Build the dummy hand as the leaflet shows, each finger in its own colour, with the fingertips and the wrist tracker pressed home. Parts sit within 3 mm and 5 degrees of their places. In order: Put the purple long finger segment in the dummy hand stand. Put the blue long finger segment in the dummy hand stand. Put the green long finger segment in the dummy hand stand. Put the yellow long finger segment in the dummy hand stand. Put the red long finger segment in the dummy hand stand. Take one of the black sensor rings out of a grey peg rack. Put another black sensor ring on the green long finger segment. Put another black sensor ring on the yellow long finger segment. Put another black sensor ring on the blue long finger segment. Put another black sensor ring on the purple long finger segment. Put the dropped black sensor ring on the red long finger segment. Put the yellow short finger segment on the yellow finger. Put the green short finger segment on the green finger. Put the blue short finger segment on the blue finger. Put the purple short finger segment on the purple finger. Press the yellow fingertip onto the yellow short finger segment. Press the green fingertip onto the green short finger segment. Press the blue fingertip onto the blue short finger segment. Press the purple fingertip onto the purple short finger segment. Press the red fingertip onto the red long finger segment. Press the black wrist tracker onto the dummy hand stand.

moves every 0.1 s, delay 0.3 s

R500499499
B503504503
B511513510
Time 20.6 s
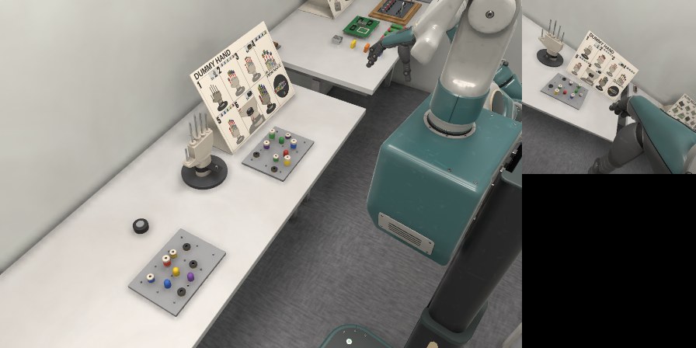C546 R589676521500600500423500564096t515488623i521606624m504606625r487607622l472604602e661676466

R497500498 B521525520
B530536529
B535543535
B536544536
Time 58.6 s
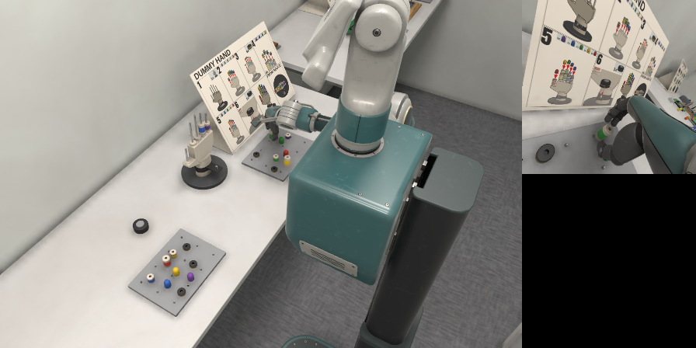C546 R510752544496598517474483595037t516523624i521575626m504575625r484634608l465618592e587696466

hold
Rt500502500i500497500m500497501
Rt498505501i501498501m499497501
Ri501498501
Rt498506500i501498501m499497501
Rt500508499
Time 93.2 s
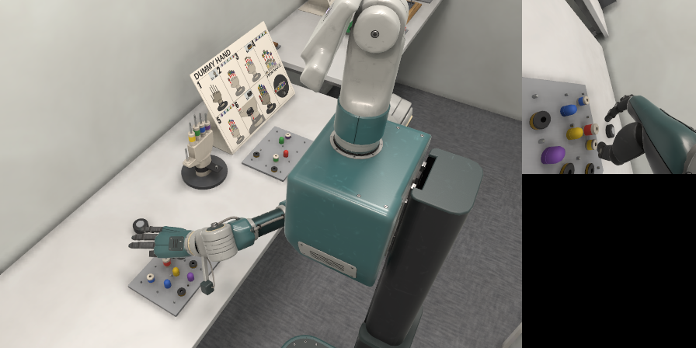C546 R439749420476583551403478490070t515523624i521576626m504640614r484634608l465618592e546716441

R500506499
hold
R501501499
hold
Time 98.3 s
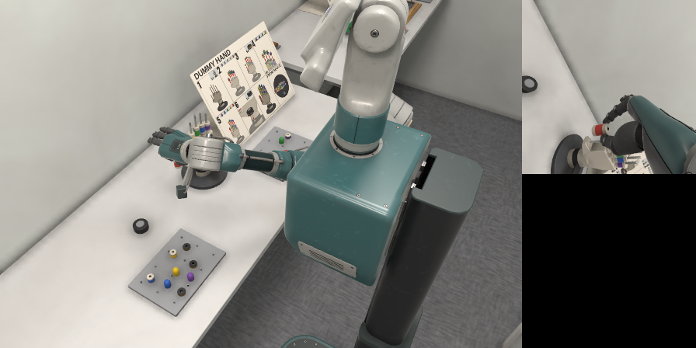C546 R445712472503583556410478538052t515537625i522568628m504640614r484634608l465618592e540708456

R505498529t500502500
R503504518
R502510509t500503500i500499500
R501511502t501505499
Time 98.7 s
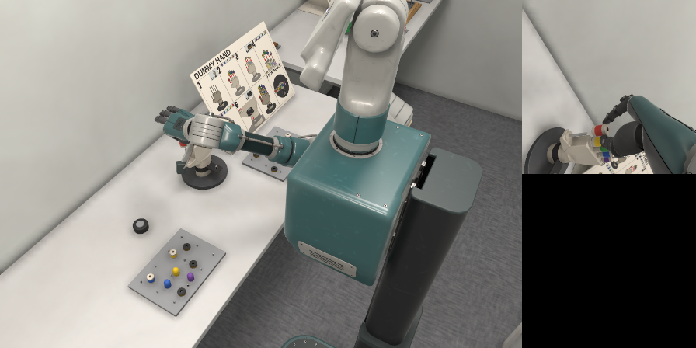C546 R447708488506583556412478543053t515536624i522568628m504640614r484634608l465618592e540705462

R501509500t501507498
R500507498t501505499
R500506498
Rt500502499e500499502
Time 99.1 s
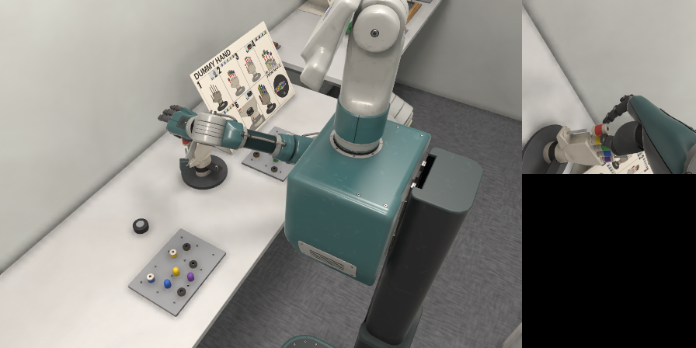C546 R448712492506583556412478543051t515538625i522568628m504640614r484634608l465618592e544705464

Rt499498500
Rt499496500
hold
Rt502501500
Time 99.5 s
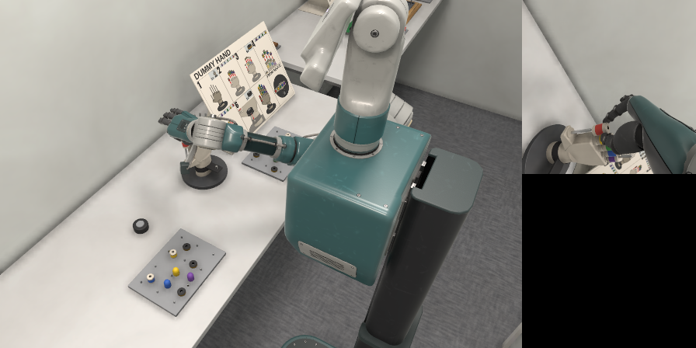C546 R448714492506583556412478543050t515539624i522569628m504640614r484634608l465618592e544705463

Rt502503500
Rt501503500
Rt500504499
Rt500505499
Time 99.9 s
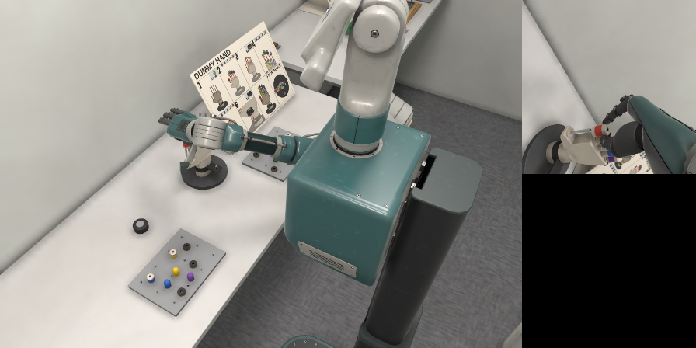C546 R448714492506583556412478543052t515536625i522567628m504640614r484634608l465618592e544705464

hold
Rt500504499
Rt500501499
Rt499499500
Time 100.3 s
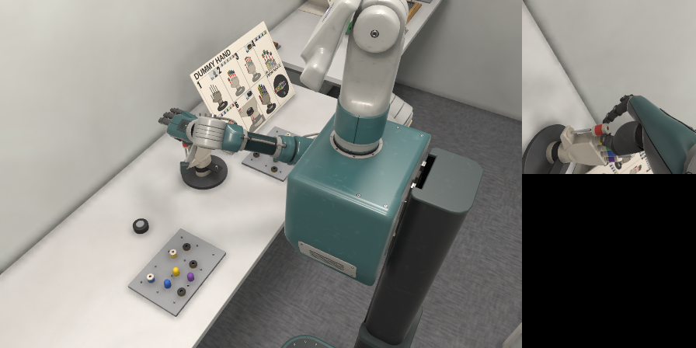C546 R448714492506583556412478543051t515538625i522568628m504640614r484634608l465618592e544705464

R501500499499500500500
R501501499497500501500
R500501500495500502500t502501500
R499501500495500502500t502503499
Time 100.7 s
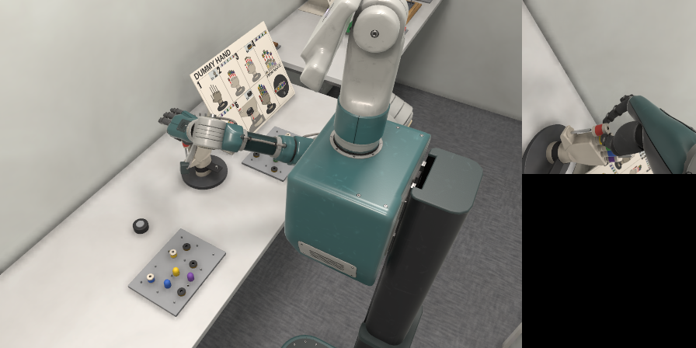C546 R448714492506583556412478543051t514538624i522569628m504640614r484634608l465618592e544705464

R499502500496500501500t501502499
R500504499497500501500
R500505499t500503499
R501506499t500504499
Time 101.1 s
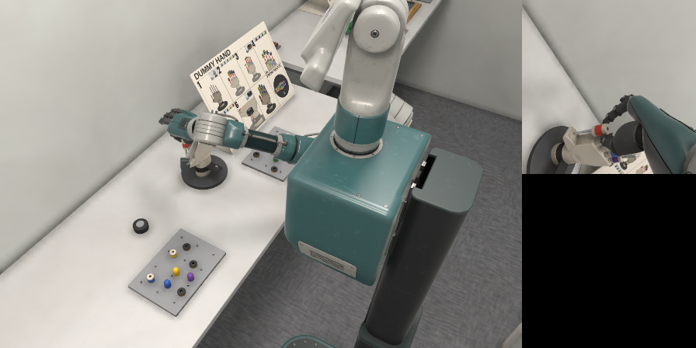C546 R447715492505586550413479544051t515537625i522568628m504640614r484634608l465618592e545705464

R501505499
R501504499
R500503499
R500502499
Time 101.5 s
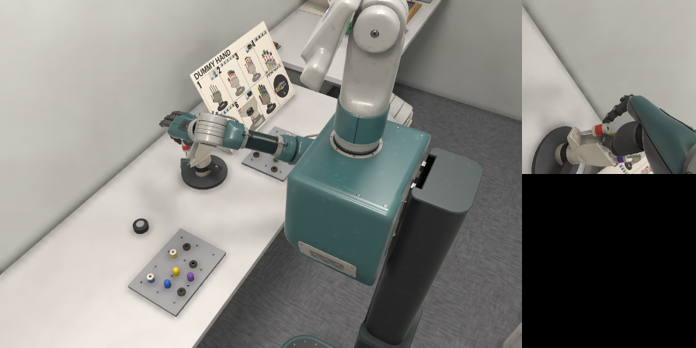C546 R447717492504587548413479544051t515538624i522568628m504640614r484634608l465618592e545705463

hold
hold
hold
R500500498501500500500
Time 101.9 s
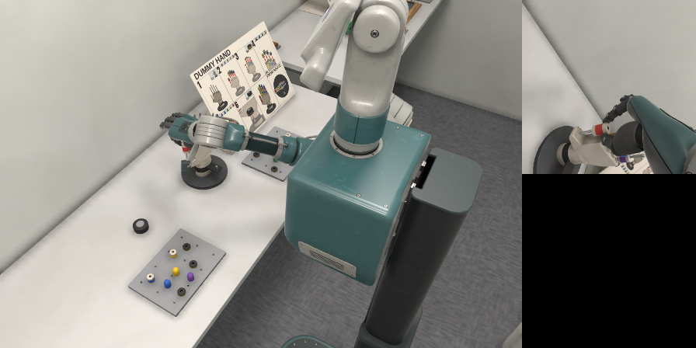C546 R447719492504587549413479544050t514539624i522569628m504640614r484634608l465618592e546706463

R500502498502500501500
R501505497503499502500
R501507497504499502500
R501509498
R500511498501500500500
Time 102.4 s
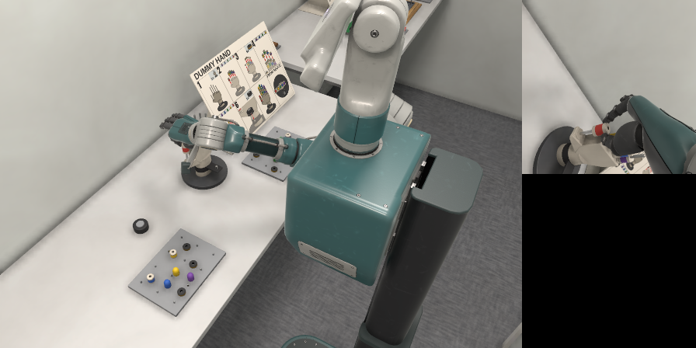C546 R447720492503587550413478544050t514539624i522569628m504640614r484634608l465618592e546706463

R500511499
R500509499
R501507499
R501506498
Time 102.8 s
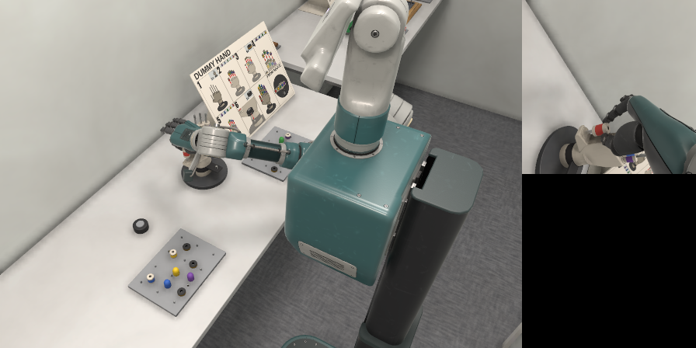C546 R447724492502585553413475543050t514539624i522569628m504640614r484634608l465618592e549707461

R500504498
R500502499
R500501499
hold
